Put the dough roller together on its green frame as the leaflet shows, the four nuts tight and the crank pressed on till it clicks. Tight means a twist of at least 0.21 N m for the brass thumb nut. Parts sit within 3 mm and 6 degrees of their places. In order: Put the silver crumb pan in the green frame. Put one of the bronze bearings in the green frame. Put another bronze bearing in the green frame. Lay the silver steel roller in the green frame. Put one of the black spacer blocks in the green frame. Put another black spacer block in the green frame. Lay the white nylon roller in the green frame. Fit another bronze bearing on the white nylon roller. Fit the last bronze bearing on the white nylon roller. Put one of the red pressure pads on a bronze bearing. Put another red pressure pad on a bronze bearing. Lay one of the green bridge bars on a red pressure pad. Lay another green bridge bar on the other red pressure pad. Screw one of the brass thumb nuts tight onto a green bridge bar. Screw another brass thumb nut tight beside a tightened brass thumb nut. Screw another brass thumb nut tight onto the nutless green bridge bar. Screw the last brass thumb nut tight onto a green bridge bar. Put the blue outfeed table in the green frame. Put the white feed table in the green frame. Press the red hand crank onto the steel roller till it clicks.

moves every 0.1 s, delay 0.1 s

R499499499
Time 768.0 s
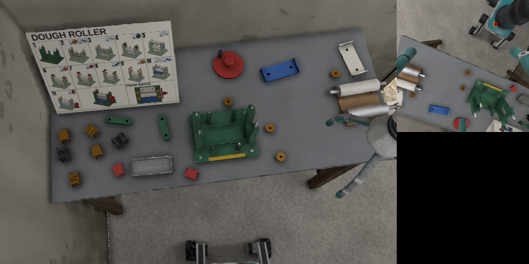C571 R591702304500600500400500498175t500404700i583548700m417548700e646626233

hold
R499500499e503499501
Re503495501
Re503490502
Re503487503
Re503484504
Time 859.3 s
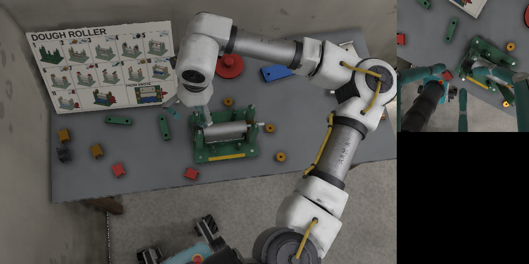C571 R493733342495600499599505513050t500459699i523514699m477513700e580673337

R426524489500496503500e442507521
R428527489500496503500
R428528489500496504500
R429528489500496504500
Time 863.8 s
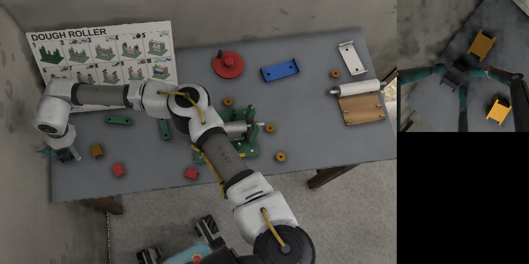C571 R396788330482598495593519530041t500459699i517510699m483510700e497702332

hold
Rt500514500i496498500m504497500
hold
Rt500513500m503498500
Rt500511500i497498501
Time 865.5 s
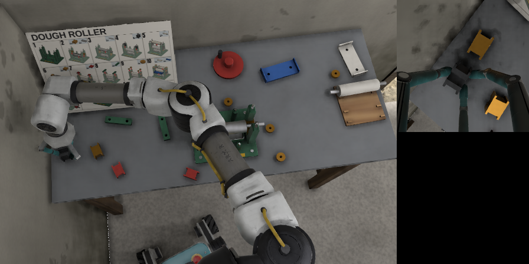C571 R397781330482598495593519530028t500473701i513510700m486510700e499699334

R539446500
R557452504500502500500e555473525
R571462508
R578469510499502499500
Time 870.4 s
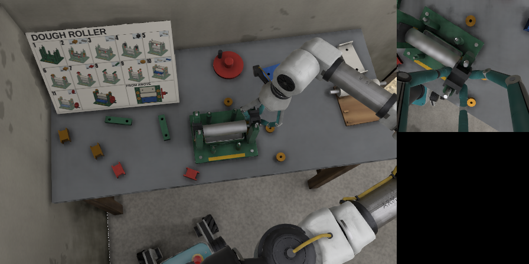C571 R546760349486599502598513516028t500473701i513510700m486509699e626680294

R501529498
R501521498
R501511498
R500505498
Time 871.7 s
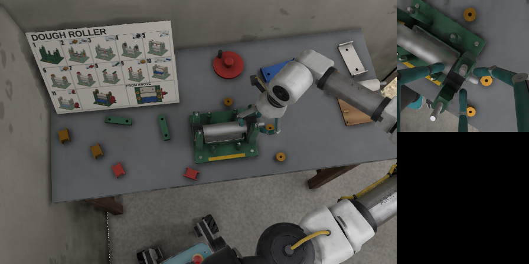C571 R547770349486599502598513516054t500455700i522515699m476514699e626680295

Rt500506500
Rt500504500
hold
hold
hold
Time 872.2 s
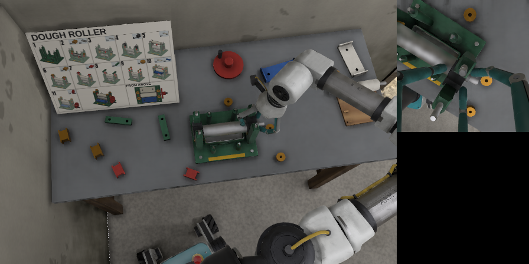C571 R546769349486599503598513516042t500462700i519511699m481511699e626680295

R500485499t500502500i513507500m488507500
R501469499t500496500i517510500m483509500
R501449499t500492500i519511500m481510500
R505437500500502500500i511506500m489506500
R519437506499508499500
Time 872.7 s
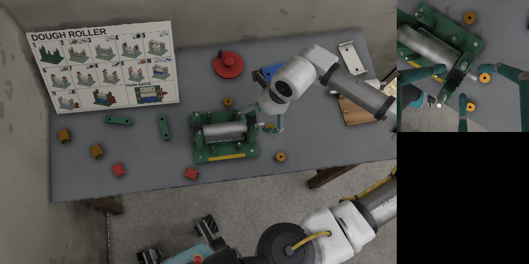C571 R547758349486599503598513516073t500456700i537522700m463521699e627679293

R537447513498516499500e509500484
R555471519497524498500e510501479
R565495523497530498500e511503476
R571512525497534498500
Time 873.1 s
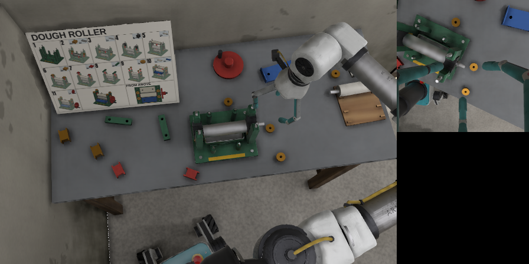C571 R560743354488599503599512496079t500454700i540523700m460523699e630679286

R572518526497536497500
R571521526498538497500
R570523525498539497500
R570523525498540497500
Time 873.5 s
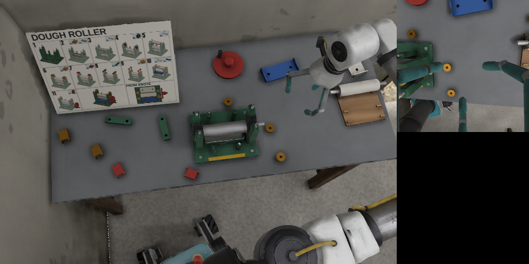C571 R585750364492600503588509454079t500454700i540523700m460523699e632679281

R570522524497540497500e499502504
R571520525497539496500e496504511
R572520525498537496500
R571520526498534497500
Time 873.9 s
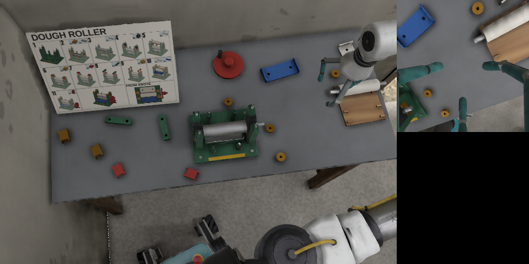C571 R610758373496600502558504418079t500454700i540523700m460523699e631679284

R568521525499531497500
R558524522499526497500
R546526518500519497500
R529526510500512498500
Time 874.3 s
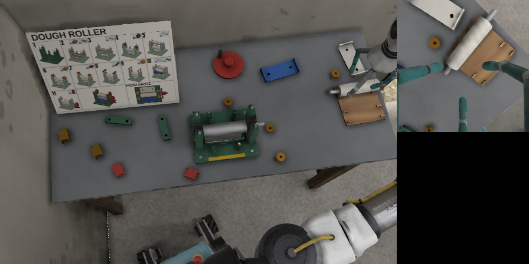C571 R633766381499600500525500403079t500454700i540523700m460523699e627680293

R516523505
R506515500
hold
hold
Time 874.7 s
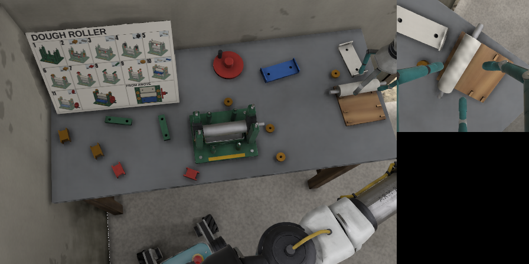C571 R639774384500600500518500402079t500454700i540523700m460523699e625681296

hold
hold
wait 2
R498497498
hold
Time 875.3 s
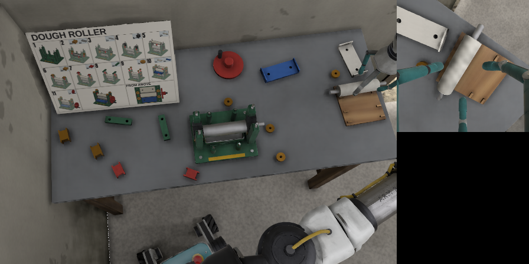C571 R639774384500600500518500402079t500454700i540523700m460523699e625681296

hold
hold
R499509498
R500520498
R500528499
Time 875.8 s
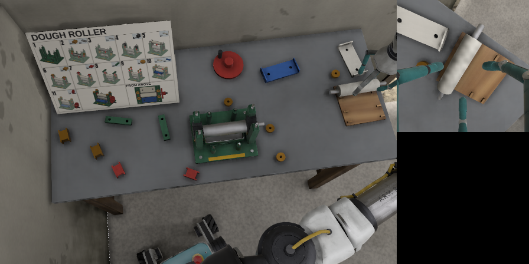C571 R639775383500600500518500402079t500454700i540523700m460523699e625682296

R500528499
R499523499
R499517499
R499509499
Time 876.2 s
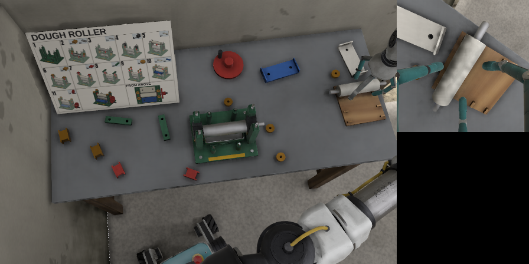C571 R639785384500600500518500402079t500454700i540523700m460523699e623683299

R499504498
hold
hold
hold
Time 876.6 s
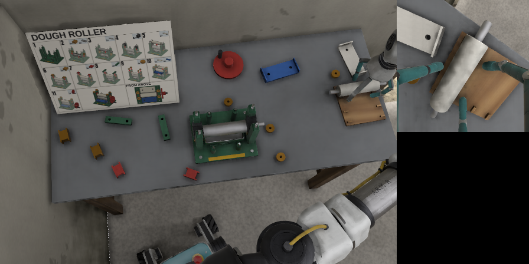C571 R639787384500600500518500402079t500454700i540523700m460523699e623684300

Rt500514500i489494500m511494500
Ri486492501m514492501
Ri486492500m514492501
Rt500508500i486492500m513492500
Rt500509499i488493499m512493499
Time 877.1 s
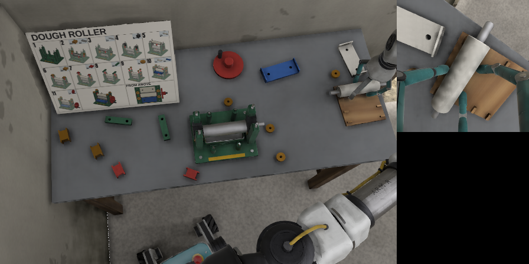C571 R639787384500600500518500402051t500466700i526515700m474515700e623684300

Rt500512498i486490498m515490497
Rt500514497i485488496m515488496
Rt500517496i485485495m515486495
Rt500520495i487483494m513484495
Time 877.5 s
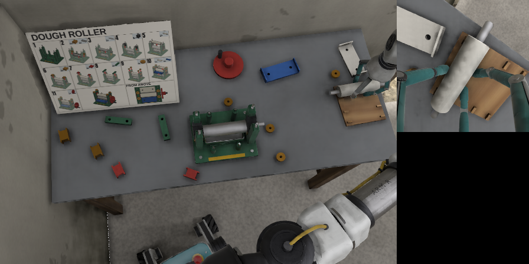C571 R639787384500600500518500402038t500466700i516513700m484513700e623684300

Rt500521495i490482494m511482494
Rt500523495i493481494m509481494
hold
hold
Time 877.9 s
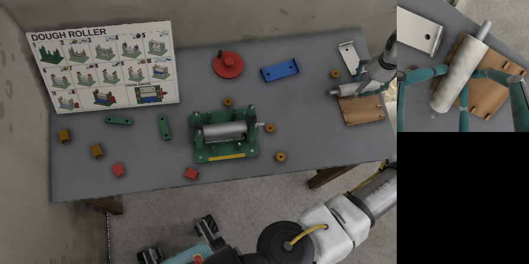C571 R639787384500600500518500402036t500465700i516511700m485511700e623684300

R499486499
R499474499
R497457498
R493444495
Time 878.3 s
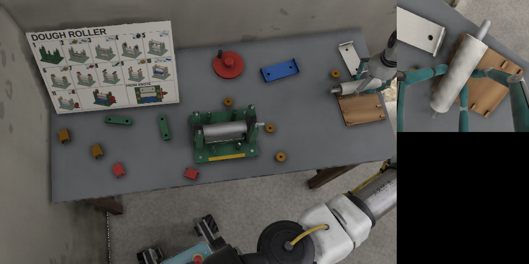C571 R639781384500600500518500402036t500464701i516510700m485510700e624682298

R482438491
R468440486
R452450480
R439460476500501500500
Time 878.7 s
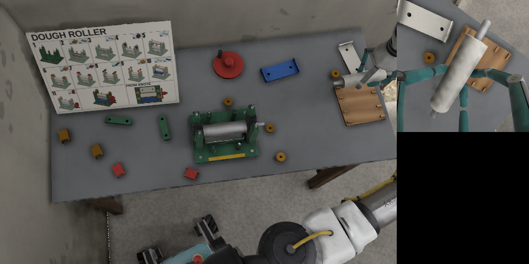C571 R627760380500600501518501402036t500464701i516510699m485510699e628679290

R432470474e507502487
R429476473499501501500e504504492
R428479473499501501500e501504498
R429480473e500502501
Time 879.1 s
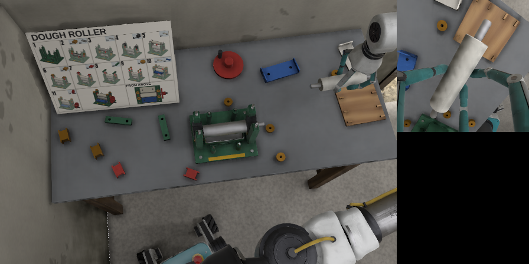C571 R606753372501600501517501401035t500464701i516510699m486510699e630679285

R427480474499501501500
R426479474500501501500
R426479474500501501500
R427480473500501501500
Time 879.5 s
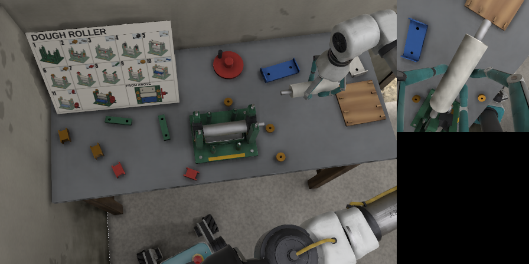C571 R581747364500600501516501401035t500464701i515510699m486510699e629679288

R428481473499501501500
R429481473499501501500
R429482473499501501500
R430483472500501501500
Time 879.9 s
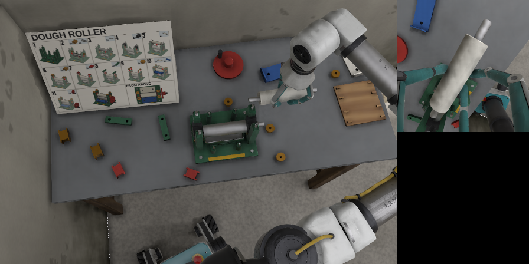C571 R557742355500600500514500401035t500464701i515510699m486510699e624679298

R430484471500501501500
R432486471e473498538
R435496474500501501500e471497538
R443509478
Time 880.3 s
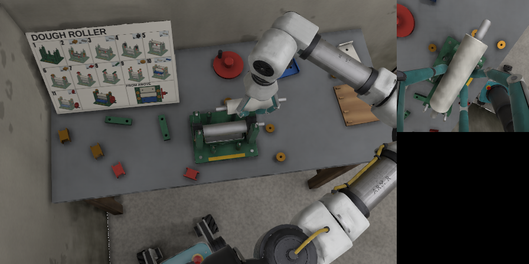C571 R533738346499600500513501401035t500464701i515510699m486510699e614678312

R460520484
R477525490
R491523495
R498519498
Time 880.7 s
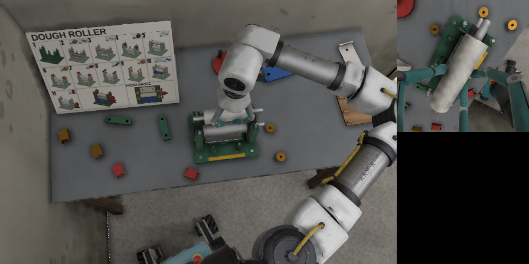C571 R523746342499600500513500401035t500464701i515510699m486510699e608680318

R500511499
hold
hold
hold
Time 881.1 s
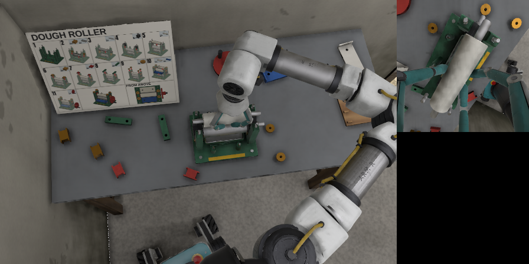C571 R523750342499600500513500401035t500464701i515510699m486510699e609680318

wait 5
R499509498500501500500
R499520499
R499528499500501500500
R499528499
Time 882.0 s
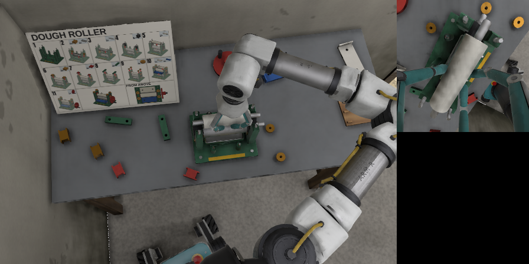C571 R523756342499600500512500401035t500464701i515510699m486510699e608682318

R498524499
R498520499
R499515500
R500511499
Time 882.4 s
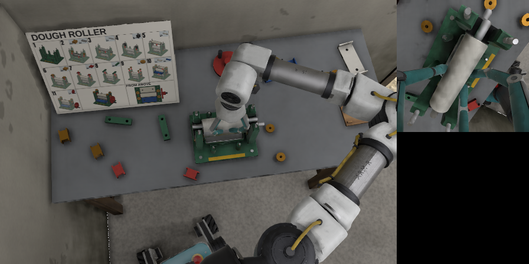C571 R522764343499600500512500401035t500464701i515510699m486510699e608684318

R500506498
hold
hold
hold
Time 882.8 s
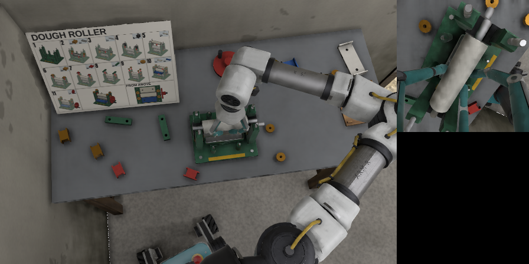C571 R522766343499600500512500401035t500464701i515510699m486510699e608684318

R499496498
R499495498
hold
hold
R499496499
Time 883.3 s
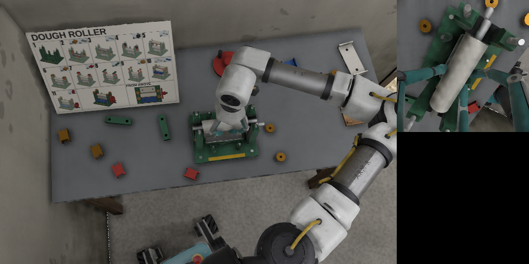C571 R522765342499600500512500401035t500464701i515510699m486510699e608684318

hold
hold
hold
R499501498500501501500
R499504498
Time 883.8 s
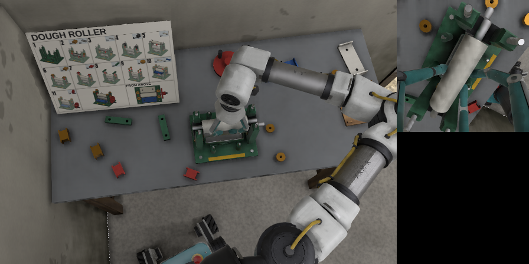C571 R522766343498600500511500401035t500464701i515510699m486510699e608684318

R500504498
R500501498501500501500
hold
hold
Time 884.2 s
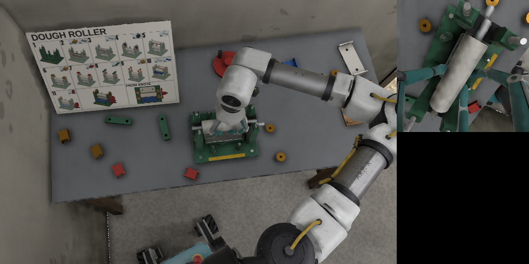C571 R522766342497600500511501401035t500464701i515509699m486510699e609684318

R499501499
hold
hold
R500498498
R500496498
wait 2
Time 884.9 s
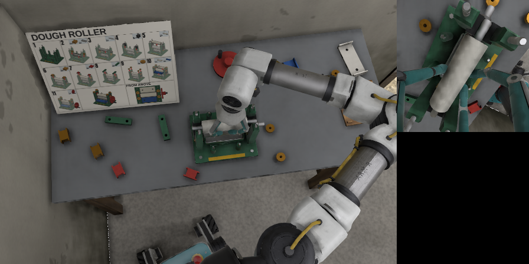C571 R522766342497600500511501401035t500464701i515509699m486510699e609684318

hold
R499500498500500501500
R498502498500500502500
hold
R498501498500500502500
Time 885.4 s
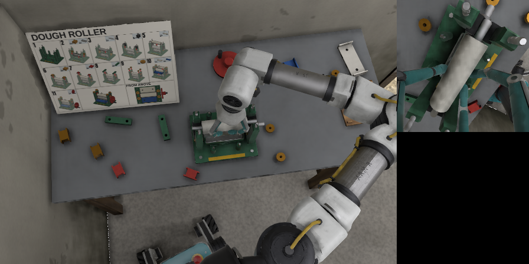C571 R522766342496600500511501401035t500464701i515509699m486510699e609684317

R498501498
hold
hold
R500500498
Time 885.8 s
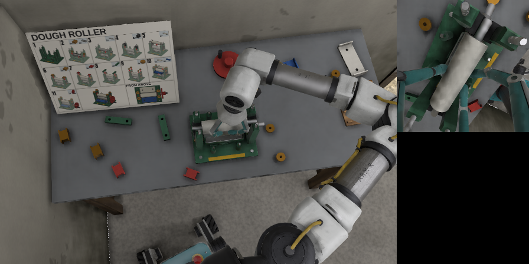C571 R522766342495600500511501401034t500464701i515509699m487510699e610684317

R501500498
hold
hold
hold
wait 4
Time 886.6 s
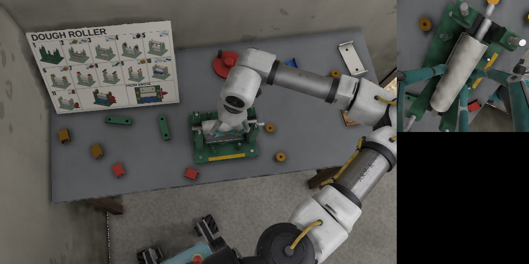C571 R522766342495600500511501401034t500464701i515509699m486510699e610684316

R501499499
R502499499
hold
hold
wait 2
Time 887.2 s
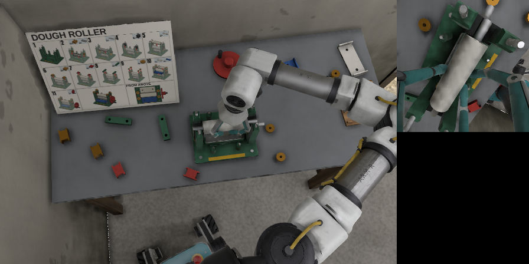C571 R523766342495600500511501401034t500464701i515509699m486510699e611684316

hold
Rt500490500i509505500m491505500
Rt500483500i512507500m488507500
Rt500482499i512507499m489507499
R500500499t500489499i508505500m491505500
Rt500503500i500500501m499499501
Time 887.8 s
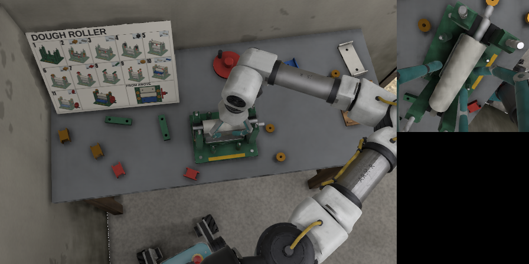C571 R523766342495600500511500401063t500447700i526516698m475516698e611684316

Rt500508500i497498501m502497501
Rt500509500i496497501
hold
Ri499499500m501499500
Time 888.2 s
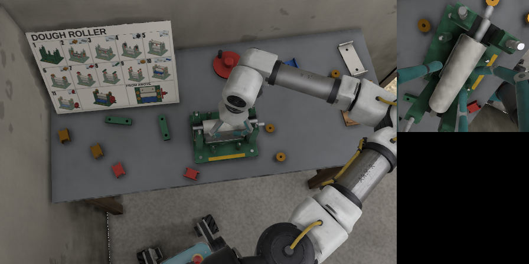C571 R523767342495600500511500401055t500454700i524514699m476514699e611684315

hold
hold
R500485498
R500469499
R499448500
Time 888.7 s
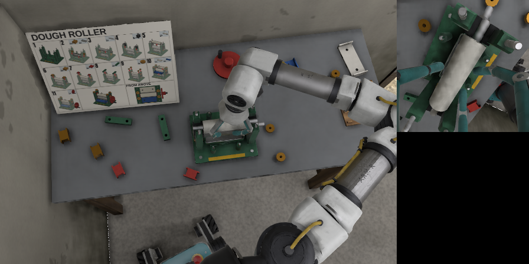C571 R523763342494600500511501401053t500455700i523513699m477514699e611683315

R494436500499501499500e498486504
R479434500499505500500e485483516
R462441500498509500500e469485529
R443465501498514500500
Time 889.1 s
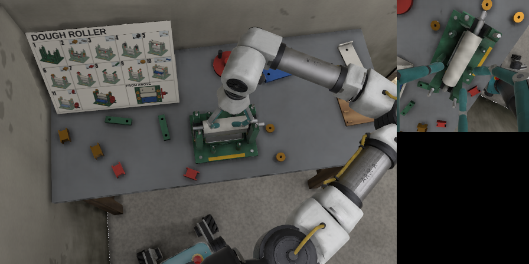C571 R518742343494600500506500400053t500455700i523513699m477513699e606678320

R431490502497517500500
R426511500497519500500
R426520498497521501500
R427522498497522502500
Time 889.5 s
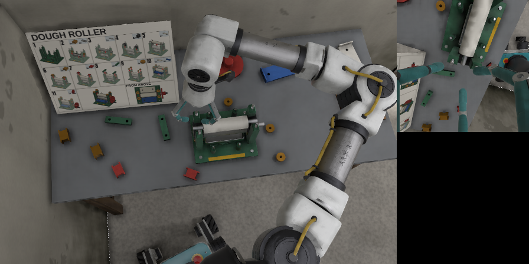C571 R494742343494600497484496401053t500455700i523513699m477513699e585679335

R426521499497523502500e439508525
R425520499497524502500
R424520498497525502500
R422519497497526502500
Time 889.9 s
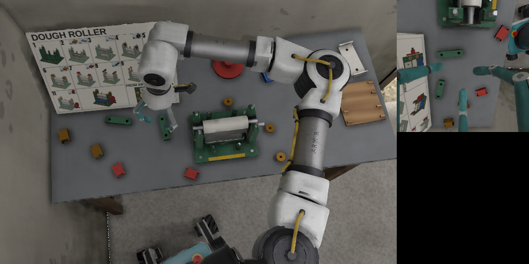C571 R468749343492599495458492410053t500455700i523513699m477513699e562681343

R422519497497526502500
R422518498497525502500
R423518498497525502500
R424519498497525502500
